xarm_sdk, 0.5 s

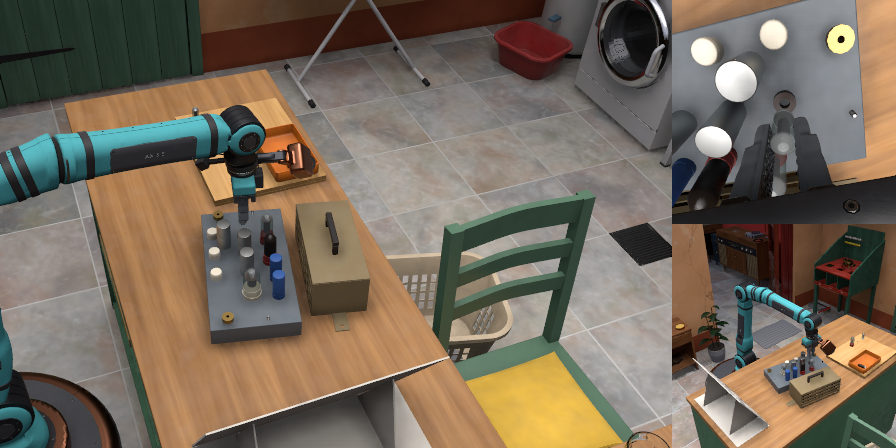R 671 -77 124, 0 0 -100, 44 90 0, 17. Base. Camera -6 -1228 1312, 47 57 -67, 80 -60 5
arm.set_servo_cartesian([671.2, -77.1, 123.5, 179.9, -0.2, 153.8])
arm.set_gripper_position(134)
base.move(0.0, 0.0, 0.0)

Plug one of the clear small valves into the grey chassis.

arm.set_servo_cartesian([670.5, -74.1, 100.5, 179.9, -0.2, 153.7])
arm.set_gripper_position(71)
base.move(0.1, 0.1, 0.0)
